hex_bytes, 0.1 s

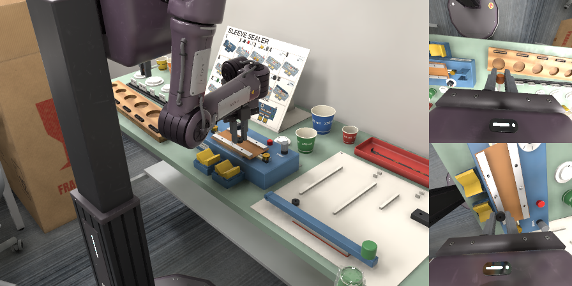R 35 663 1110, 1 100 -1, 90 0 43, 21. L -256 541 1349, 0 100 -1, -64 0 77, 17. Base. Camera 779, -3 52 85, 100 6 0

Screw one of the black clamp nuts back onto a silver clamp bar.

8797EF80380680373FFFF800800800800800800FFE800800800
